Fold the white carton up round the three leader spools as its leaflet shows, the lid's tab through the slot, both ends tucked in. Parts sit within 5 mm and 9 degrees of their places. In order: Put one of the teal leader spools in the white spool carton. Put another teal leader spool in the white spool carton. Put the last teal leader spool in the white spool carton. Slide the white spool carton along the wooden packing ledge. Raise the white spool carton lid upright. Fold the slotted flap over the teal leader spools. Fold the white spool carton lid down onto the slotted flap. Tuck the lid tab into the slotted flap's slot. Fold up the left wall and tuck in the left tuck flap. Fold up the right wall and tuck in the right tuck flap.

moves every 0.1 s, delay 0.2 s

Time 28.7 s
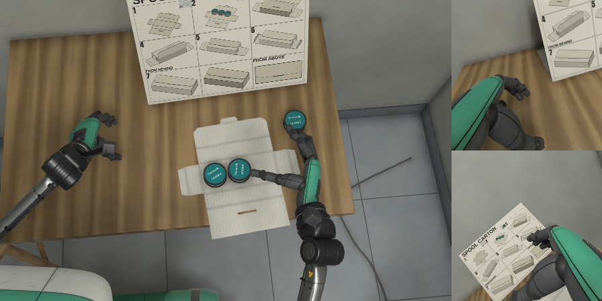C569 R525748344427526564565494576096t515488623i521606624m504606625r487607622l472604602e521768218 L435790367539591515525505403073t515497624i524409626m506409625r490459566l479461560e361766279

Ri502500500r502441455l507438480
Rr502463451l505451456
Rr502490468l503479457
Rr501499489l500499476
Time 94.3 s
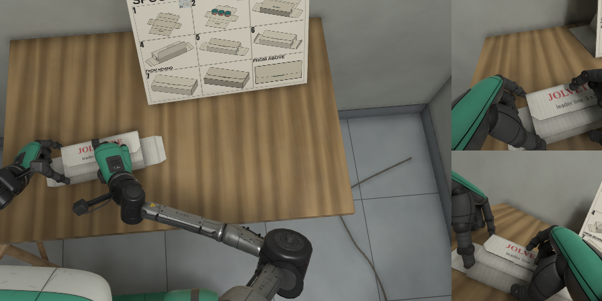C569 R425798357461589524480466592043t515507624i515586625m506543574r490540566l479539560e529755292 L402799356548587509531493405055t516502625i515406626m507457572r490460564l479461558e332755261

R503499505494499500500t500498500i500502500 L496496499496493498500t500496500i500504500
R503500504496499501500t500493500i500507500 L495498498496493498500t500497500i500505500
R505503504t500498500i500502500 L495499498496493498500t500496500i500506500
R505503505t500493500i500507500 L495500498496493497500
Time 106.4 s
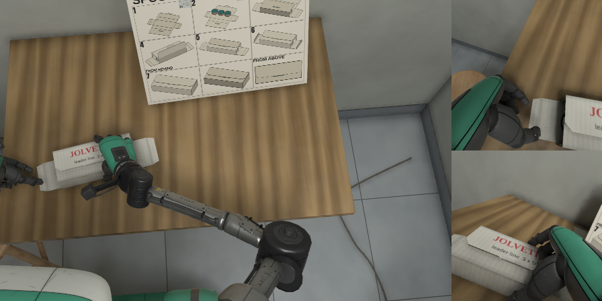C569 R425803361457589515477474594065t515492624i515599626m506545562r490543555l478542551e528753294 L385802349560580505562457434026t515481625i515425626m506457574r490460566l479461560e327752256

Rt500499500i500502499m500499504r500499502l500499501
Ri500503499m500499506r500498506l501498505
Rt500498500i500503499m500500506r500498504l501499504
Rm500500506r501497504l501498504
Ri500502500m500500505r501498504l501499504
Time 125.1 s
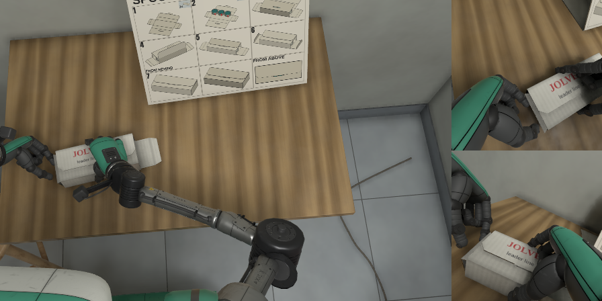C569 R420803359457589513474474593056t514498625i515594627m506545562r490543556l478541551e525754296 L396799353557574464502455411019t515477624i515430625m506457574r490460566l479461559e332751270

Li501501500
hold
hold
hold
hold
Li501502499
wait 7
Li500502500
hold
L503500501
L503500501
L504500501
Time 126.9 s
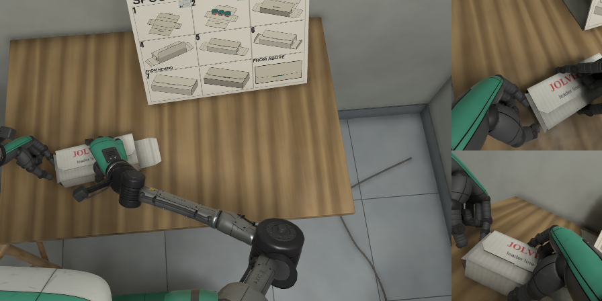C569 R420803359457589513474474593056t514498625i515594627m506545562r490543556l478541551e525754296 L396799353557574464502455411019t515477624i515430625m506457574r490460566l479461559e332751271

Li501501501
L505500501
Li502500501
hold
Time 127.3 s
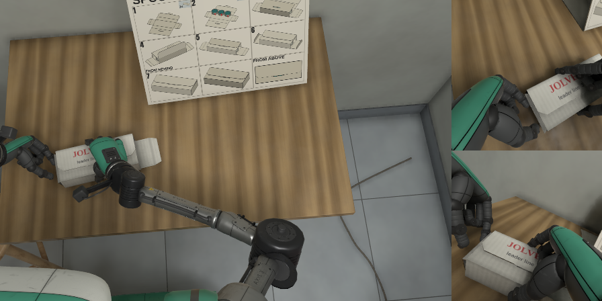C569 R420803359457589513474474593056t514498625i515593627m506545562r490543556l478541551e525754296 L397799353557574465503455411018t515477624i514431625m506457574r490460566l479461559e332751271

L504500500
hold
Li502499500
hold
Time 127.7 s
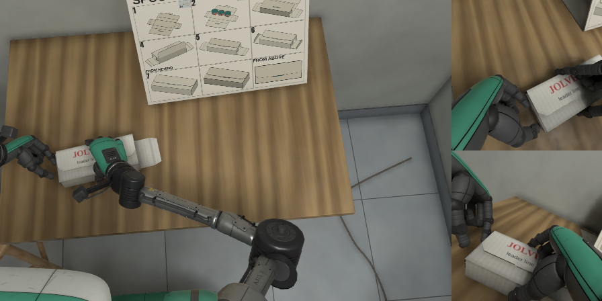C569 R420803359457589513474474593056t514498625i515593627m506545562r490543556l478541551e525754296 L397799353557574465503455411018t515477624i515431626m506457574r490460566l479461559e332751271

Rt505551494 L505500500
L506500501i501499500
L507500501
hold
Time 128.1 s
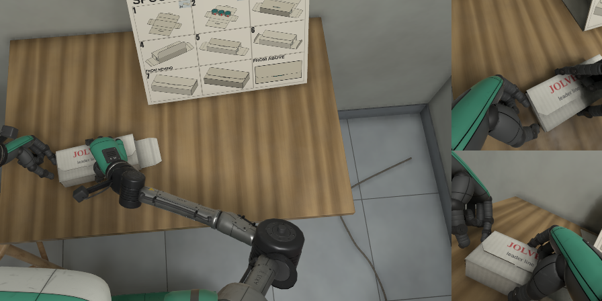C569 R420803359457589513474474593056t514498625i515593627m506545562r490543556l478541551e525754296 L397799353557574465503455411019t515477624i515430625m506457574r490460566l479461559e333751271

L506500500500501499500i502499500
hold
hold
hold
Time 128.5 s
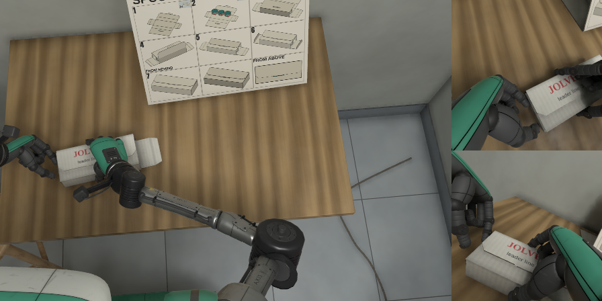C569 R421803359457589513474474593055t514498625i514593627m506545562r490543556l478541551e525754296 L398799353557575465503456410019t515477624i515429625m506457574r490460566l479461559e333751271

R498503500t502526501i501478501 L498498498t500502500i502497501
R498502500t500499500i500499500 L491495497t500504500i503495501
Ri500501500 L488485497t500509500i503490500e489490496
R498501499t500499500i500501500 L490475498t500513500i500487500
Rt500499500i500501500 L494473499t500516500i498485500
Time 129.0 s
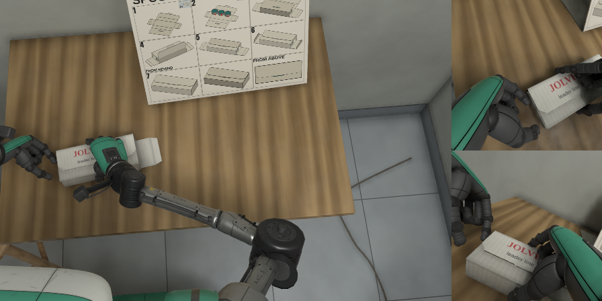C569 R420803359457589513474474593058t514496625i514594627m506545562r490543556l478541551e525754296 L396798352557574464502455411024t515480624i517425626m506457574r490460566l479461559e332750270

Rt500499500i500501500 L499477500t500518500i497485500
Rt500498500 L502485501t500518500i498484499
Rt500499500 L504492501t500515499i499487498
Li500493498
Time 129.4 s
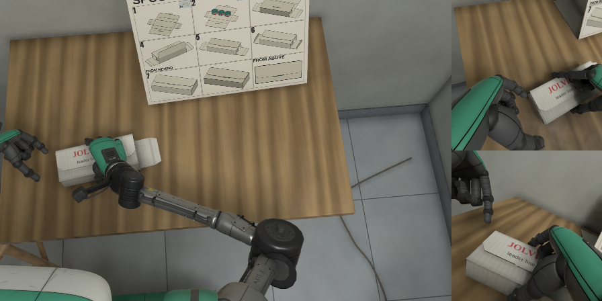C569 R420803359457589513474474593062t514494625i514597626m506545562r490543556l478541551e524755296 L394787352557574465502456410054t515500625i515406626m506457574r490460566l479461559e328746270

R500500500
hold
hold
Ri501501500
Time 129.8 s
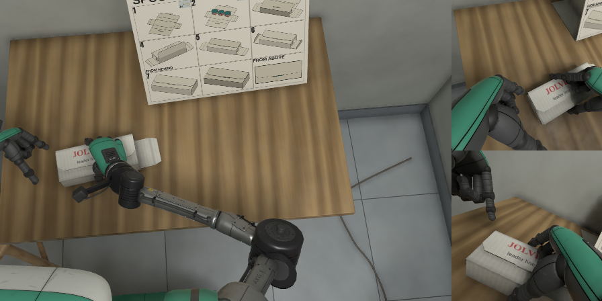C569 R420803359457589513474474593063t514494625i515597626m506545562r490543556l478541551e524755296 L394786352557574464502455411068t515511623i515400625m506457574r490460566l479461559e328746271

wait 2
Rt500498500i500501500m500499503r500499502l500499501
Rt501497499i500504499m500498507r500499504l501497503
Rt501497499i500505498m500498507r500499503l501498505
Ri500505498m500499507r500499506
Rt500498500i500504499m500500505r500499505
Rr500499505l500500502
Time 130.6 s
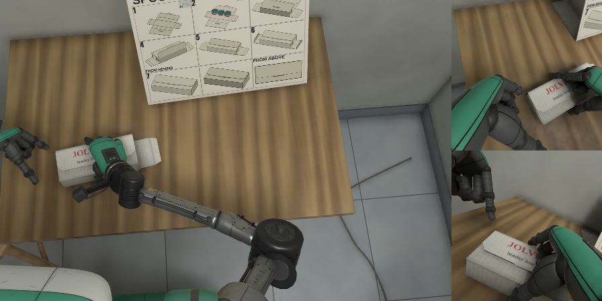C569 R420803359457589513474474593065t515491624i515600626m506543569r490541560l479539555e524755296 L394786352557574464502455411068t515511623i515400625m506457574r490460566l479461559e328746271

Rr500500502
Ri500503499m500500501r500500502l500500502
Rr500500501
Rl501500502
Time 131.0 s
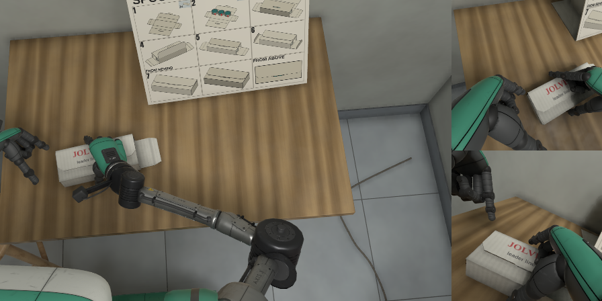C569 R420803359457589513474474593069t515489623i515604624m506543574r490540566l478539558e524755296 L394786352557574464502455411068t515511623i515400625m506457574r490460566l479461559e328746271

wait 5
R501493500499500500500
R503485500499501500500i500499500e505490506 L501500500
R504478501498502500500e506488507 L505500501503499502500
R506477502497502500500t500502501i500498501 L511501501507498503500
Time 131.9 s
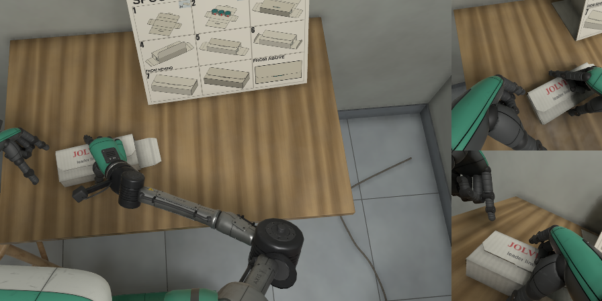C569 R420802359457589512474474593069t515489623i515604624m506543574r490540566l479539559e525754296 L394786352557574464502455411068t515511623i515400625m506457574r490460566l479461559e328746271

R514483504493505501500i500501500 L518502501511497505500
R523492506488509501500t500504501i500500499 L523503502513497507500
R527497508485511502500t500504501i500496501r500500499 L526503503515497507500
R529500509485512502500t500502500i500499500r500500499 L526503503516496507500
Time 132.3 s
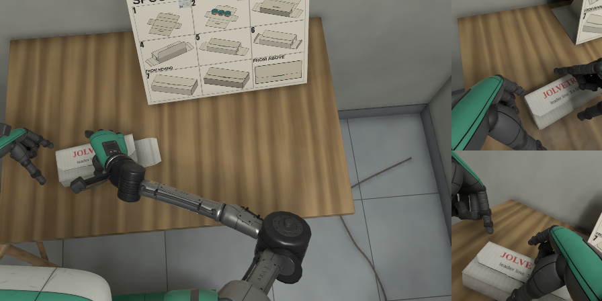C569 R425794360457590508480482596066t515491624i515601625m506543574r490540566l479539559e529748298 L400787353554581475507466406068t515511623i515400625m506457574r490460566l479461559e329748270

R528501508485512502500t500501500 L526504502516496507500
R528500507485511501500t500505501i500499500m500500498r500500498l500500499e511489500 L526503502515496507500
R528500508486511501500t500504500i500502499m500501500r500500501l500500501e511488500 L527504502515496508500
R528500508486511502500m500500501r500500501l500500501 L526504503516496508500
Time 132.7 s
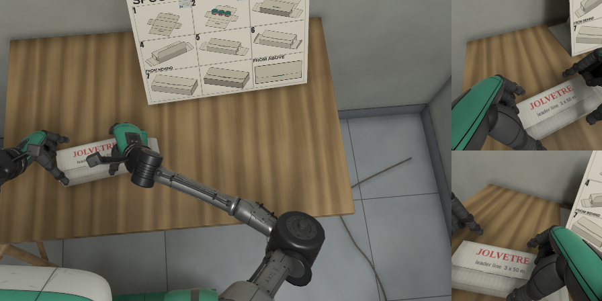C569 R437794363454589496498503600060t515494625i515595627m506543574r490540565l479539559e534745297 L411789355546589498515490402068t515511623i515400625m506457574r490460566l479461559e334753269

R528501507485511502500t500502499i500505498l500500501 L526504503516497508500
R528501507485511502500t500503499i500502498 L525504502515497507500
R526501507487510501500t500504500i500498498 L521504502512497506500e518514501
R524501507489509501500t500504500i500503499m500500499r500500499l500500499 L515505501509498504500
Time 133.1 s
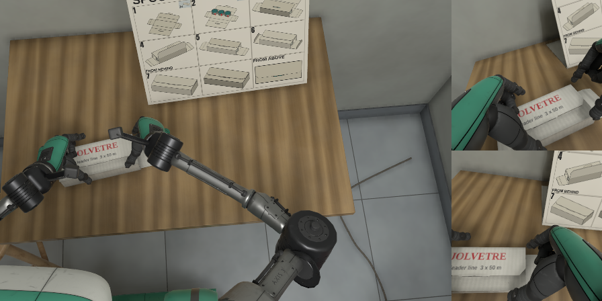C569 R447794365450586487512522597054t515499625i515593627m506543574r490540566l479539560e538742296 L420790357537591518520511403068t515511623i515400625m506457574r490460566l479461559e340759269

R519502505492507501500i500504499m500501500r499500500 L508512501505499502500
R513504503496504500500t500505500i500498499r500500501 L503522499
R508505502500501499500t500505500i500490499r500500501 L500525499
R506506501i500499500r501500500 L499522499
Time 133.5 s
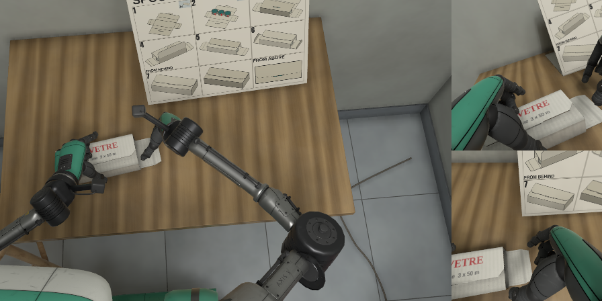C569 R458794367445581480524538589051t515504624i515595626m506544574r490540566l478539559e540740295 L427795358531590531522525406068t515511623i515400625m506457574r490460566l479461559e347765268

R505506501502500499500t500510500i500495501m500499498r500500498l501500499 L499513500
R504506500503500499500t500504500i500494500m500499500r500500499l501500500 Li500497499
R503506500503499499500t500504500i500490500 L500500500i500495499
R503505500503499500500t500502500i500500499
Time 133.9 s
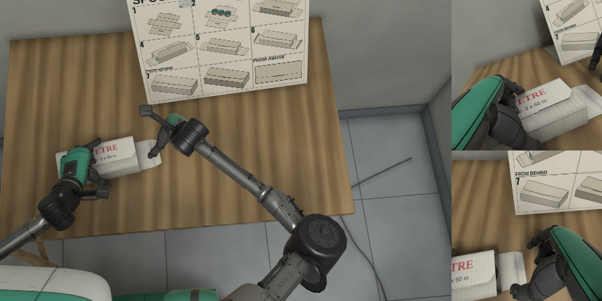C569 R460797368446582482525536590039t515512624i515588626m506544574r490540565l479539559e541740294 L426802358531590531522525406068t515511623i515399625m506457574r490460566l479461559e348766267

R503503501t500509499i500496500m500500498r500500498l500501499 Li500498499
R501501500t500498500i500499500m500501500r500500501l500500501
Rt500501500i500493500m500500499r499500500l500500501
Rt500496500i500499500m500500501r500500501
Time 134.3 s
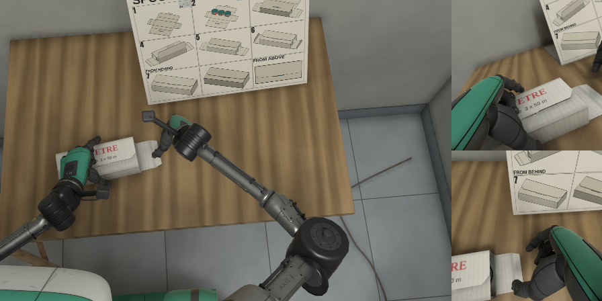C569 R462799368447583484524533591030t515517624i515582625m506543573r490540565l479539558e542741293 L426802358532590531522525406070t515511623i515395624m506457574r490460566l479461559e348766267

hold
hold
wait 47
R500500499t500501500i500499500 L499499499501498500500t500492501i500510502
R499501498t500506500i500495500m500500499l500500499 L498499499501497500500t500487501i500511502
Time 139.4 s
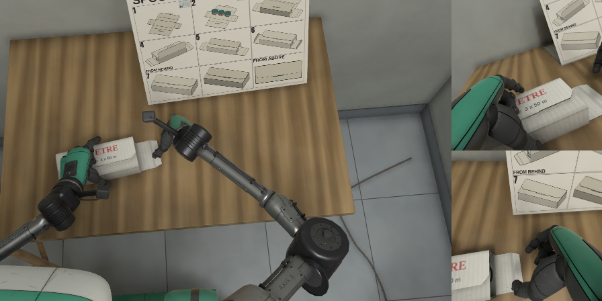C569 R462799368447583484524533591033t515514624i515580625m506543574r490540566l479539560e542741293 L426802358532590531522525406070t515511623i515395624m506457574r490460566l479461559e348766267

R499502498t500502500i500498500m500500501l501500500 Lt500487501i500509501
R499502498500499500500t500505500i500496500m500500501l501500500 Lt500498500i500501500
R500501498i500496500m499500500l501500500 Lt500496501i500507501r500500499
R500501498t500501500i500498500m500500499l499500500 Lt500489502i500515502m500500497r500500497l500500498
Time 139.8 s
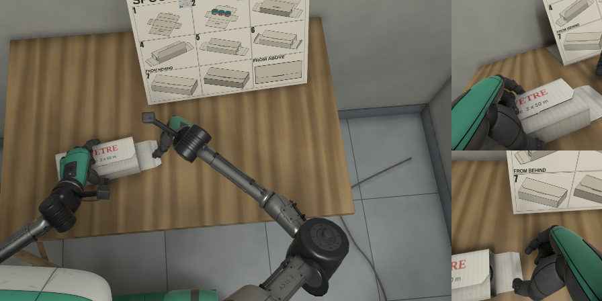C569 R461800367447583484524533591028t515517624i515577625m506543574r490540566l479539559e542741293 L426802358531589533525526407057t515502624i515404625m506457574r490460566l479461559e348767266

Rt500503500i500496500 Lt501482502i501520502l501500497
Rt500509499i501490498m500500498r500500498l500500498 Li501517501m500500497r500500497
Rt500501500i499500500m500500501r500500501l501500500 Lt500481501i501517501m500500497r500500497l501499498
Ri500504500r500500501 Lm500500497l500500498
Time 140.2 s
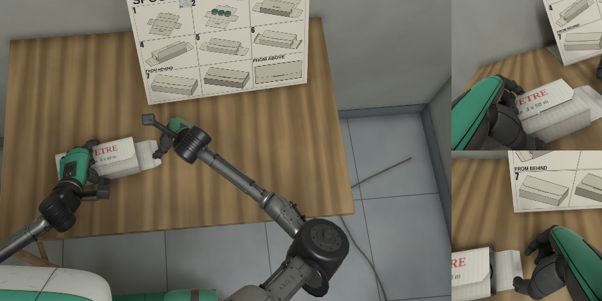C569 R461800367447583484523533591023t515520624i515573625m506543574r490540566l478539559e542741292 L426802358531589533525526407055t515502625i515406626m506457571r491460564l479461557e348767266

Lm500500497r500500497l500500498
Ri500502500 Lm500500497r500500497l500500498
R500500500t500498500
R499503501497500500500 L500496500m500500497r499499497l500499498
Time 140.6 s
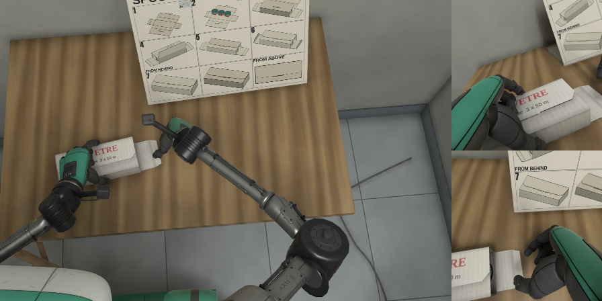C569 R461800367447583484523533591023t515521624i515574625m506543575r490540566l479539559e542741292 L426802358531589533525526407055t515501625i515407626m506457568r491460560l479460554e348767266

R499507501495500501500t500498500i500501500 L500492500
R499509501494500501500 L500489501e497496505
R499509501494500501500 L500489500m500499498r500499499l500499499
R499505501496500501500 L500492500
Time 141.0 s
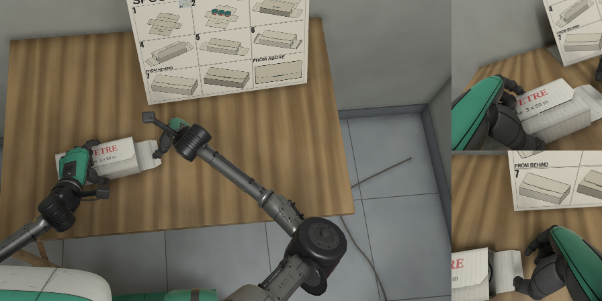C569 R461802367446582480523538590025t515519624i515575625m506543575r490540566l479539559e540742294 L426800358531589533525526407055t515501625i515407626m506457564r490460557l479459552e348766267

hold
Lt501481501m500499500r500498499l500500499
hold
hold
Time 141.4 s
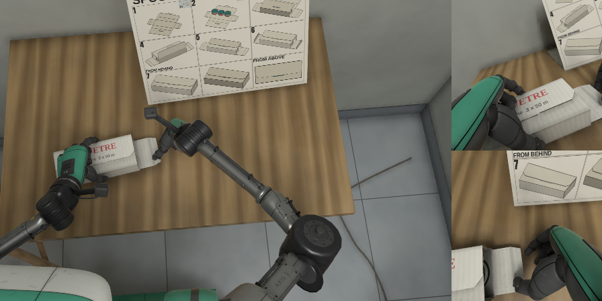C569 R461804367445580476523542588026t515518624i515575625m506543575r490540566l479539559e539742294 L426798358531589533525526407056t515501625i515407626m506455563r490458556l478458551e347765268

R495500498501500500500
R490501497502501500500e498500502
R488501495
R489501496503501499500 L500500500
R492502496508502497500t500505500i500496500m500500499r500500499 L500504500
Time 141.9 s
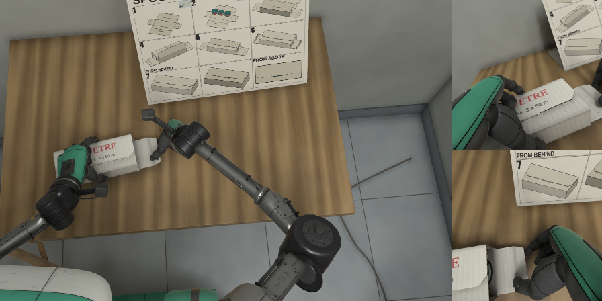C569 R458804366445580478523541588026t515518624i515575625m506543575r490540566l479539559e538743295 L426798358531589533525526407056t515501625i515407626m506455563r490457556l478458551e347765268

R496503496514502496500t500501500i500501500r499500500 L500507499
R498504495517502496500t500505500i500495500r500500499 L501509499
R498504496517502496500t500499500i500499500r500500501 L501509499
R498503496516501496500t499500500i500499500 L500506500
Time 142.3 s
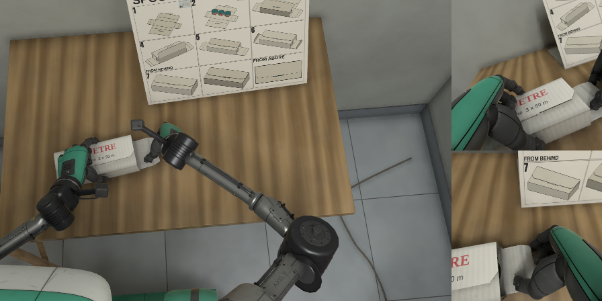C569 R455806366449585491527526593023t515521624i515575625m506543574r490540566l479539559e539745292 L426800358531589533525526407056t514501625i515407626m506455563r490457556l478458551e348766267

R498503497515501496500t500504499i501496499r500500499l500500499 L500503500
R498504497514500496500t499508499i501492499m500500497r500500497l500500497
R498505497513500496500e499508493 L500503500
R499504499509500497500m500500497r500500497l501500497
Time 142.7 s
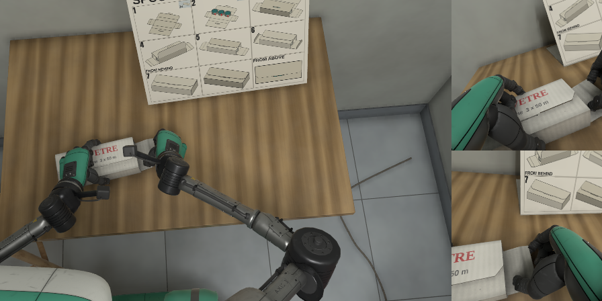C569 R455807365454588511530503595022t517521624i515574625m506543574r490540566l479539559e539749288 L426802358531589533525526407056t514501625i515407626m506455563r490457556l478458551e348766266

Rt499504499m500500497r500500497
Rt498503500i500497500m500500497r500500497l500501498
Rt498501500i500499500r500501498
R500503500m500501499
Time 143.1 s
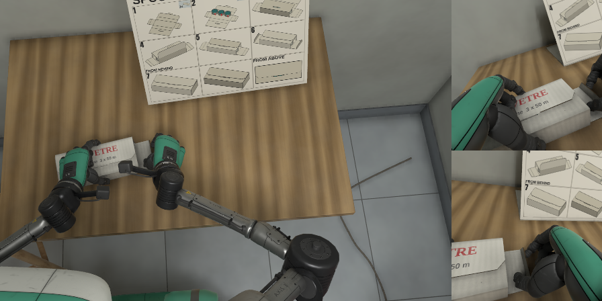C569 R455807365457588520530493595016t517525624i515570625m506543570r490540562l479539556e539750287 L426802357531589533525526407056t515501625i515407626m506455563r490457556l478458551e348766266

R499503500502496499500t498499500i501500500m500500501r500501501l500500501
R497503500503493499500t498498501m500500504r500500502l500499503
R496502500503491499500t497496501i500501500m500500505r500498503l500499504
R496502500502491500500m500500505r500499503l500499504
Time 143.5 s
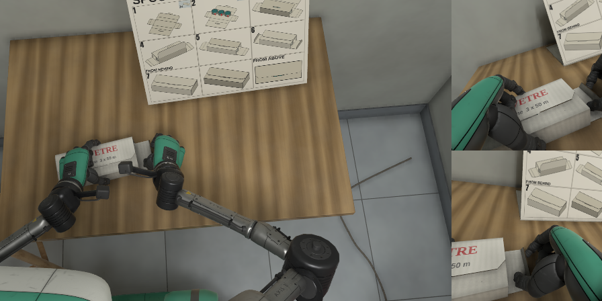C569 R455807365457588520526491596017t517526623i515571625m506544568r490541561l478540555e540749287 L426802357531589532525525406056t515501625i515407626m506455563r490457556l478458551e348766267

R497501501495494501500t498495501m500500502l500500502
R497500501487497502500t498494501m500500502r500500502
R498498502484498502500t498495500i501498500r500500502
R498497502484498502500t500499500r500501501
